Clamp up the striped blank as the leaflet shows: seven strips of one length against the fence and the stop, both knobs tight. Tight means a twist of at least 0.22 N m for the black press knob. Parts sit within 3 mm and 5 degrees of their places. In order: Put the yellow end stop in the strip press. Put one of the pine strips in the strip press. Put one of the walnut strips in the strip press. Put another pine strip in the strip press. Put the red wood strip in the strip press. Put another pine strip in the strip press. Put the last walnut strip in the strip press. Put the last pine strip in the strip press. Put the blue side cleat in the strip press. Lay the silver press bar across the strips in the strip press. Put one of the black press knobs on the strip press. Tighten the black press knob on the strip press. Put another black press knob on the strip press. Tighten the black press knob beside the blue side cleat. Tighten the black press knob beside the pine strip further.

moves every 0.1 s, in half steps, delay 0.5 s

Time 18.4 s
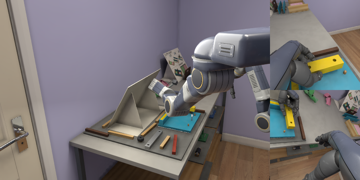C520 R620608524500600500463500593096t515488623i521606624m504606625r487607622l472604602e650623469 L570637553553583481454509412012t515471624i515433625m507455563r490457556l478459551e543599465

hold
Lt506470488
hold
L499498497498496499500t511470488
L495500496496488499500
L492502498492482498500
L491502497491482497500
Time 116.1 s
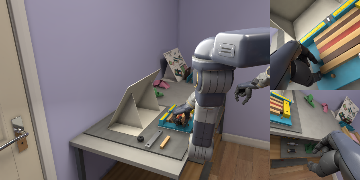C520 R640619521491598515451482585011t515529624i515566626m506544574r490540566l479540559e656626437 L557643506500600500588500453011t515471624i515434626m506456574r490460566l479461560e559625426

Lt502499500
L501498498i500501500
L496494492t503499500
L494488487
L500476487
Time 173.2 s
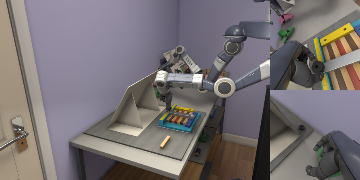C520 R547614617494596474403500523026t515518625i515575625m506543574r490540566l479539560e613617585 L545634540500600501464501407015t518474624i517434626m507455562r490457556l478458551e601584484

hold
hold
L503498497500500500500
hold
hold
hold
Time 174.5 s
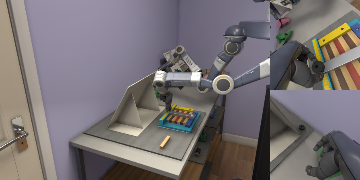C520 R547614617494596474403500523026t515518625i515575625m506543574r490540566l479539560e612617585 L545633540500600501462501408015t518474624i517434626m507455562r490457556l478458551e600582484

L504500495500424500500t501502500i500498500
L503500497500408500500t502503500i501498500
L504500499500398500500t501504500i500497500
L504498499500396500500t499505500i499496499m500501505r500502504l501502503
L504498499500396500500t498503500i498497499m500502507r500501504l500501503
L504498501499396502500t498501500m499501508r500502507l501502505
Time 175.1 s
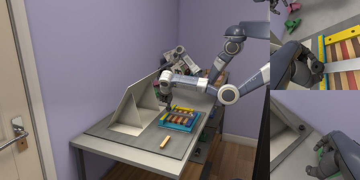C520 R547613617494596474403500523026t515518625i515575625m506543574r490540566l479539560e612617585 L545633540500600500493500400017t517475624i517432626m507455562r490457556l478458551e607595479

L502498501499396502500i499500500m499500506l500501503
L502500501500396500500t499499500m500500505r500500503
L502498501498396499500m500500502r500500502l500500502
L503498499498396499500m500500502r500500502
L504498499498398499500
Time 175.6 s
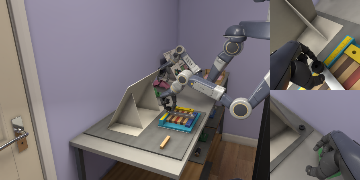C520 R547613617494596474403500523026t515518625i515575625m506543574r490540566l479539560e612617585 L546634539501600500577499436024t517480624i516427626m507456567r490459559l478459553e621611478

L504498501498400499500r500500502l500500502
L504498499498426499500
L506498500498468499500
hold
L503498497500500500500
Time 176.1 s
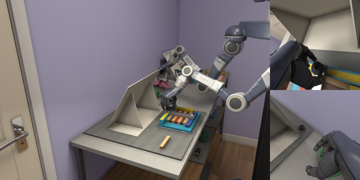C520 R547614617494596474403500523026t515518625i515575625m506543574r490540566l479539560e612617585 L545633539500600501595499530023t515480624i515426626m506456573r490459564l478460558e622606492

L503498497i500501500
L503498499500502500500t500496500i500506500
L503498499500504500500
L503498499500504500500t500496500i500506500
L501498498500504500500t500496500i500506500
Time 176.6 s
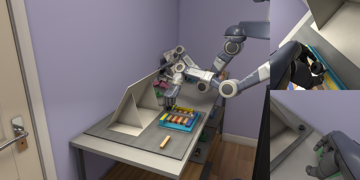C520 R547614617494596474403500523026t515518625i515575625m506543574r490540566l479539560e612617585 L545634540500600500567500574023t515480624i515426626m506456574r490459566l478460560e618594503

L501500498500530500500t500501500i500504500
L503500499502568501500t500491498i501510497m500500499r500500499l501500499
L503500497502592501500t501481495i503518494m500500497r500500497l501500497
L505500497500602500500t502474492i504524491
L505498497500604500500t501475492m500500497r500500497
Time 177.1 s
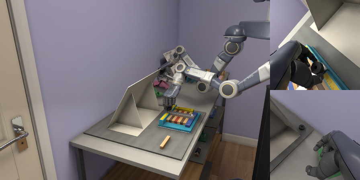C520 R547614617494596474403500523026t515518625i515575625m506543574r490540566l479539560e612617585 L545633540500600500569500573018t516477624i515432626m506456574r490459566l478460560e618595503

L503498499500604500500t501475492i503525490m500500497r500500497l500500498
L503500499500604500500m500500497l500500498
L503498497502604501500m500500497r500500497l500499498
L501498496503604499500m500500497r500500497l501499498
L501498496501604498500
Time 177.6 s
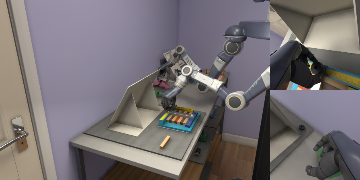C520 R547613617494596474403500523026t515518625i515575625m506543574r490540566l479539560e612617585 L545634540501600500599499516015t516475624i516434625m506456572r490459564l479460557e623608490

L501498496500604500500t500476492m500500497r500499497l500499498
L501498496502604501500
L500498494503592499500
L500498494501572498500m500499498r499499498l500499498
L499498496501560498500
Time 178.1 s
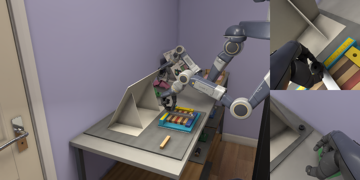C520 R547613617494596474403500523026t515518625i515575625m506543574r490540566l479539560e612617585 L546634540500600499567499426014t517474624i515434625m506456567r490459560l479460554e620610478

L499498496500556500500
L499498496500538500500
Lt498477493r500499500
hold
hold
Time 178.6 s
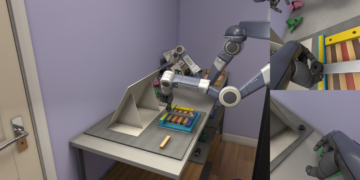C520 R547613617494596474403500523026t515518625i515575625m506543574r490540566l479539560e613617585 L546634540499600500486500401014t517474624i515434625m506456564r490458557l479458552e606594480

L503498499500500500500
hold
Lt497476492i505526490
hold
L501500496500494500500t497482495i503520494
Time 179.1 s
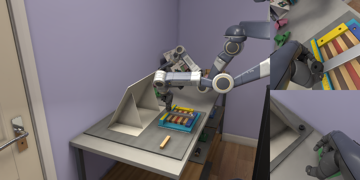C520 R547613617494596474403500523026t515518625i515575625m506543574r490540566l479539560e612617585 L546634540500600500459500409014t518473624i515433625m506455563r490457556l478458551e600581485

L501500496498472499500t501494499i499507498
L501498496498450499500t502501500i497499500
L499498496498438499500t503502500i499498500
L501500496501426498500t501503500i499497500
L503500497501408498500t501504500i500497500
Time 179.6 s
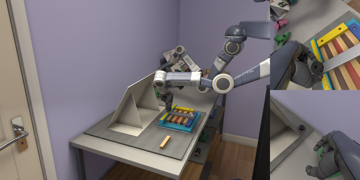C520 R547613617494596474403500523026t515518625i515575625m506543574r490540566l479539560e612617585 L546634540499600501459500409014t515474624i518434626m506455563r490457556l478458551e600581485

L505498497500394500500t499504500i500497499m500501505r500502504l500502504
L504498499500390500500m500502507r500501504l500501503
L504498501500392500500i500499500m500502508r500502507l501502506
L501498503497392501500t499500500m500500506l500501502
L501498503497390501500m500499504r500500504l500500502
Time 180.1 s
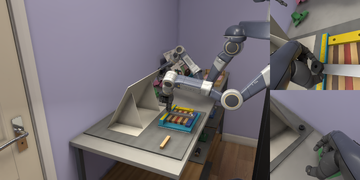C520 R547614617494596474403500523026t515518625i515575625m506543574r490540566l479539560e612617585 L545634539500600500513500401020t517477624i515429626m506455563r490457556l478458551e609599478

L502498501500390500500m500500502r500500502l500500502
L503498499500392500500t499500500m500500502r500500502
L503498499498392499500
L502498501496396501500r500500501l500500501
L502498501496406501500r500500501l500500501
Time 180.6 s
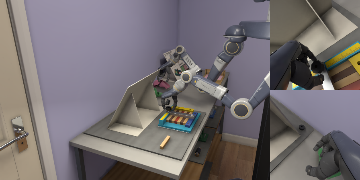C520 R547613617494596474403500523026t515518625i515575625m506543574r490540566l479539560e612617585 L546634539501600500592499462023t516480624i515427625m506457572r490460563l478460556e623611479

L503496499498416499500
L505496497500448500500l501501501
L505496497500482500500
hold
hold
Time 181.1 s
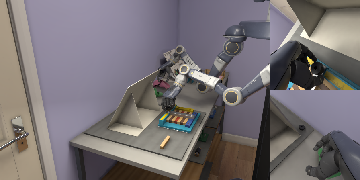C520 R547614617494596474403500523026t515518625i515575625m506543574r490540566l479539560e612617585 L545634540500600500582500558023t515480624i515427625m506457574r490460565l478460558e621602496

L504498499500502500500t500497500i500504500
L502498501500504500500t500496500i500505500
L503500499500506500500t500496500i500506500
L503500497500512500500t500501500i500506500
L501500496500540500500i500503500
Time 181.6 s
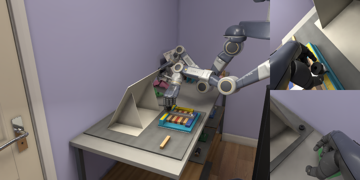C520 R547613617494596474403500523026t515518625i515575625m506543574r490540566l479539560e613617585 L545634539500600500559500581023t515480624i515427625m506457574r490460566l479461559e617591506

L501500496500572500500t500491499i501509498m500500499r500500499l500500499
L503498497500594500500t502481495i503517494m500500497r500500497l500500498
L504498499500604500500t502474493i504523491l500500497
L503498499502608501500m500500497r500500497
L503498499502608501500t500475493i503524491m500500497r500500497l501499497
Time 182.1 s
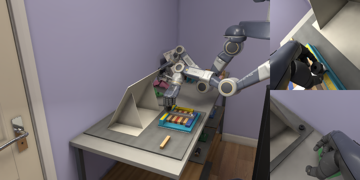C520 R547614617494596474403500523026t515518625i515575625m506543574r490540566l479539560e612617585 L545634540500600500567500574019t515478624i515432626m506457574r490460566l479461559e618593504

L503498499500608500500m500500497r500500497
L503498497500610500500m500500497r500500497l501499498
L503498497502610501500m500500497r500500497l500500498
L503500497503610499500
L501500496501610498500t500477492m500500497r500499497l500500498
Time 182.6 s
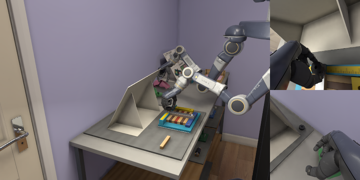C520 R547613617494596474403500523026t515518625i515575625m506543574r490540566l479539560e612617585 L545634540501600500600499490014t516475624i516435625m507457571r490460563l479461556e624609487

L501498496501608498500
L501498496503592499500
L501498496503568499500m500499498r500499499l500499499
L501498496501552498500
L499498496498548499500
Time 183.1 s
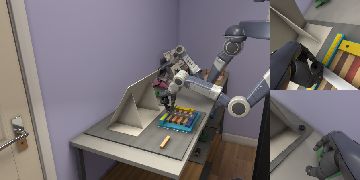C520 R547613617494596474403500523026t515518625i515575625m506543574r490540566l479539560e612617585 L546634540500600499541499409014t516474624i515434625m507457566r490460559l479460553e618608477

L501496496500544500500t499477493m500499499r499499499l500499500
L501496496500526500500
hold
hold
hold
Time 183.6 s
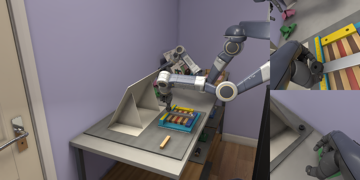C520 R547613617494596474403500523026t515518625i515575625m506543574r490540566l479539560e613617585 L546634540500600500471500404014t517474624i515434625m507456563r490458557l479459551e603590481

L503498497500500500500
hold
hold
hold
L501498496498476499500t499486496i503516495
L501498496498452499500t500498500i501503500
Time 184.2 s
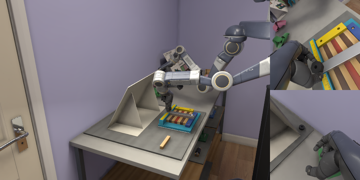C520 R547613617494596474403500523026t515518625i515575625m506543574r490540566l479539560e612617585 L546634540499600500456500410015t517474624i515434625m507455562r490458556l478458551e599579486

L501498496500444500500t500501500i500499500
L501498496501440498500t501502500i500498500
L501500496499422497500t500503500i499497500
L501500496498402499500t501505500i500496500m500501502r500501501l500501501
L503498499500392500500t500503500i500496499m500501506r500503503l500500503
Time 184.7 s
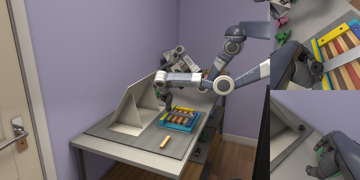C520 R547614617494596474403500523026t515518625i515575625m506543574r490540566l479539560e612617585 L546634540499600500466500406015t516474624i515434625m507455562r490458556l478458551e601583484

L504496501502390501500t499502500r500502506l500501504
L504498501499392502500i500499500m500500506l501503504
L502498501497392501500t499500500m499500506l501502505
L502498501500390500500r500500502
L502498501500390500500m500500503r500500502
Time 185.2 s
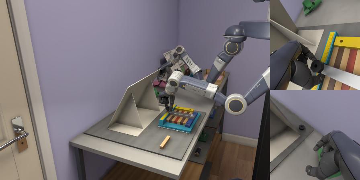C520 R547614617494596474403500523026t515518625i515575625m506543574r490540566l479539560e612617585 L545634539500600499540499408022t516479624i515428626m507456564r490458557l478459552e613604476

L502498501498390499500m500500502r500500502l500500502
L502498501498392499500r500500502
L503498499497402501500r500500502
L503498499496412499500
L504498499498430499500
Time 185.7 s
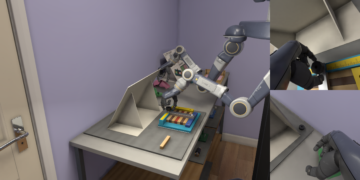C520 R547614617494596474403500523026t515518625i515575625m506543574r490540566l479539560e612617585 L545634540501600501599499489024t515480624i515426625m506456573r490460563l479461558e624611482

L506496500500466500500
L505498497500492500500
L503498497
hold
Lt500496500i500505500
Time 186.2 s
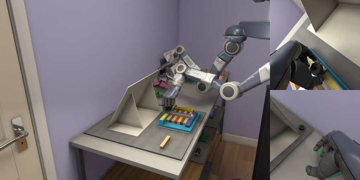C520 R547614617494596474403500523026t515518625i515575625m506543574r490540566l479539560e612617585 L545634540500600500569499573024t515480624i515426625m506456574r490460566l478461560e619597501

L503498499500504500500
Lt500496500i500505500
L503498497500504500500t500501500i500505500
L503498497500522500500i500505500
L503498497500556500500t499500500i500501500
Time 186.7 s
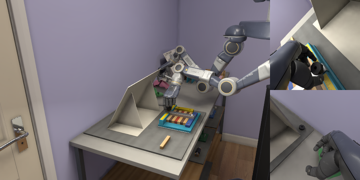C520 R547613617494596474403500523026t515518625i515575625m506543574r490540566l479539560e613617585 L545634540500600500562500578024t515480624i515426625m506456574r490460566l478461560e617592505

L503500499500582500500t500490498i501509497m500500499r500500499l501500499
L503500499500596500500t501480495i502518494m500500497r500500497l501500497
L503500499500602500500t502474492i504524491
L503498499502604501500m500500497r500500497l501500497
L503498499502604501500i504524491m500500497r500500497l501500497
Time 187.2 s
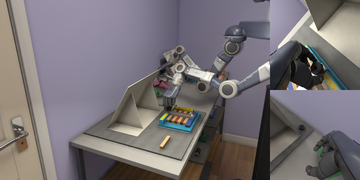C520 R547614617494596474403500523026t515518625i515575625m506543574r490540566l479539560e612617585 L545634540501600500573500568019t515479624i515433626m506456574r490460566l478461560e618595503

L503498499500604500500t501476493m500500497
L503498497500604500500m500500497r500500497l500500498
L501498496503604499500m500500497r500499497l500500498
L502498494503604499500
L502498494500604500500m500500497r500499498l500499498
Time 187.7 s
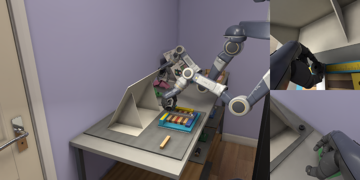C520 R547613617494596474403500523026t515518625i515575625m506543574r490540566l479539560e612617585 L545634540501600499598499481015t516475624i516434625m506456571r490460562l479461556e624610485

L501498496501600498500
L501498496501586498500
L501498496501574498500m500499498r500499499l500499499
L501498496501564498500
L502498494500538500500
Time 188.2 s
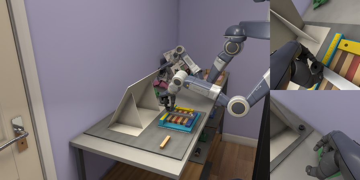C520 R547613617494596474403500523026t515518625i515575625m506543574r490540566l479539560e612617585 L546634540499600499538499407014t516474624i515434625m506456566r490460558l479461553e617607477

L502498494500512500500t498477493r500499499l500499499
hold
hold
L503498497500500500500
hold
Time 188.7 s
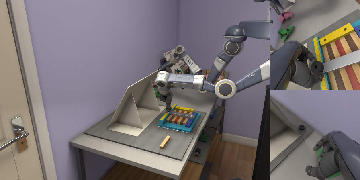C520 R547613617494596474403500523026t515518625i515575625m506543574r490540566l479539560e613617585 L546634540500600500467500406015t517474624i515434625m506455563r490459557l478459551e602587482

hold
hold
L501498496499466497500t499481494i504522493r499499500
L499498496499432497500t500492498i502509498r500499500
L500498494498418499500t501500500i500499500r500501500
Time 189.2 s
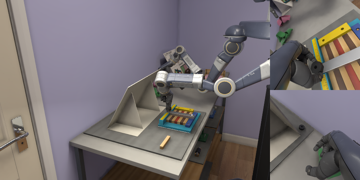C520 R547613617494596474403500523026t515518625i515575625m506543574r490540566l479539560e612617585 L546634540499600501464500407015t516474624i515434625m506455563r490458556l478458551e601585483

L501500496498406499500t501502500i499498500r500501500
L501500496500398500500t501504500i499498499
L503498499500396500500t501505500i500498500
L504498499500396500500i500499500
L504498499500396500500t500502500i500499500m500500501
L504500501500396500500i500499500m500501505r500501502l500501501
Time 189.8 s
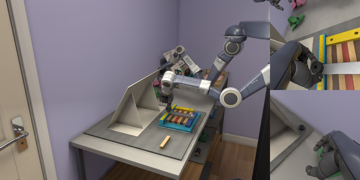C520 R547613617494596474403500523026t515518625i515575625m506543574r490540566l479539560e612617585 L546634540500600500504500400016t515474624i516432625m506455563r490457556l478458551e609599477

L504500501498396499500i500498500m500500506r500501506l501502505
L502498501497396501500m500500506r500501505l500501504
L500498500497396501500i500499500m500500505l501502504
L502498501498396499500m500501505r500500502l501501504
L504498499498400499500r500500502l501501504
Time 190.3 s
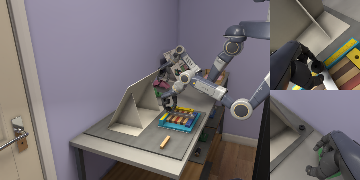C520 R547613617494596474403500523026t515518625i515575625m506543574r490540566l479539560e612617585 L546634539501600500586499449023t516480624i515429625m506455563r490458556l478458551e623611478

L504498499498414499500r500500502
L505498497498450499500m500500501r500500502
L505498497500484500500r500500502l500500501
Lr500500502
L503498497500500500500
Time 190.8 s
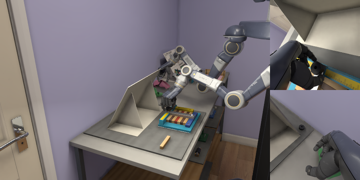C520 R547614617494596474403500523026t515518625i515575625m506543574r490540566l479539560e612617585 L545634540500600501590500544023t516480624i515427625m506456572r490459562l479461556e621604494

Lt499496500i500505500
L503498499500502500500
L503498499500504500500i500505500
L503498499500506500500t500497501i500505500
L503498499500514500500t500502500i500505500
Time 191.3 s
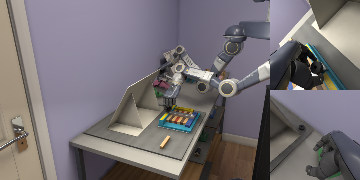C520 R547613617494596474403500523026t515518625i515575625m506543574r490540566l479539560e612617585 L545634540500600500565500576023t516480624i515427625m506457574r490459565l479461559e618594504

L503500497500546500500t501500500i500502500
L503500499500580500500t501490498i502511497m500500499r500500499l500499499
L503500499500596500500t501479495i503520493m500500497r500500497l500500497
L503498499500602500500t501475493i504525491l501500497
L504498499500604500500t501476492m500500497r500500497l501500497
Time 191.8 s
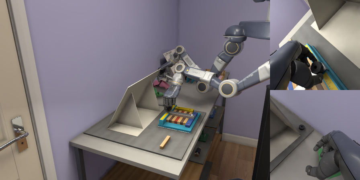C520 R547614617494596474403500523026t515518625i515575625m506543574r490540566l479539560e612617585 L545634540500600500567500574017t515476624i515431626m506457574r490459566l479461559e618594503

L505500497502604501500t501475492i504525491m500500497r500500497l501499497
L505500497503604499500m500500497
L503500497501604498500m500500497r500500497l500500498
L503500497500604500500m500500497l500500498
L503498497500604500500m500500497r500499497l500500498
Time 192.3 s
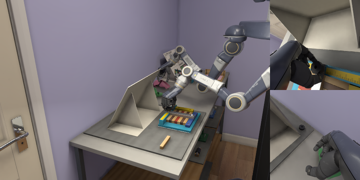C520 R547613617494596474403500523026t515518625i515575625m506543574r490540566l479539560e612617585 L545634540501600499599500512015t516475624i515434625m507457572r490459563l479461557e623608488

L503498497501604498500
L503498497501602498500m500500497l500499499
L503498497501588498500
L501498496501570498500i505526490m500499498r499499499l500499499
L501498496501562498500e457416541
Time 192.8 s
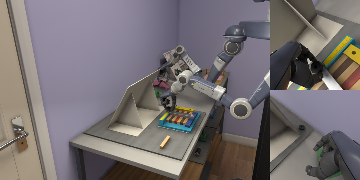C520 R547613617494596474403500523026t515518625i515575625m506543574r490540566l479539560e612617585 L546634540500600499564500423014t516474624i515433625m507457567r490460559l479460553e620610477

L503498497501548498500e468426540
Le482458522
L504498495498506499500
hold
hold
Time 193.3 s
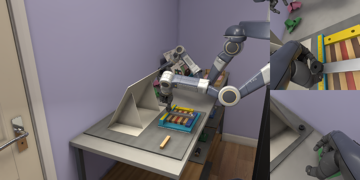C520 R547614617494596474403500523026t515518625i515575625m506543574r490540566l479539560e613617585 L546634540499600500483500402015t516474624i515433625m507456563r490458557l479459552e605593479

L503498497500500500500
Lt504476493i501525491m500499500r500499499l500499500
hold
hold
L503498499498472499500t502485496i501516495
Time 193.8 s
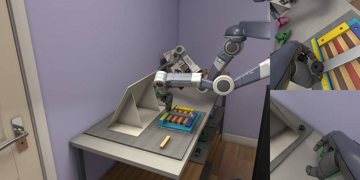C520 R547613617494596474403500523026t515518625i515575625m506543574r490540566l479539560e613617585 L545634540500600500461500408015t515474624i518433625m507456563r490458557l478459551e601583485

L503498497498444499500t500498499i501503499
L504498495500434500500t499501500i501499500
L503500497500422500500t499502500i501498500
L503500499500404500500t500504500i501498500
L503498499500394500500t500504500i501497500
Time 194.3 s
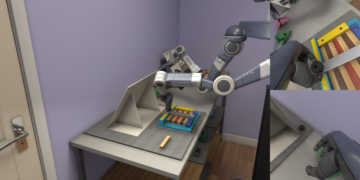C520 R547613617494596474403500523026t515518625i515575625m506543574r490540566l479539560e613617585 L546634540499600501461500408015t515474624i516433625m507455563r490457556l478458551e601583484

L504498499500392500500
L504498501500392500500
L502498501500392500500i499499500m500501505r500502503l501502502
L502500501500390500500t501501500m500502507r500503504l500501503
L502500501500390500500i498499500m500502507r500500505l501502505
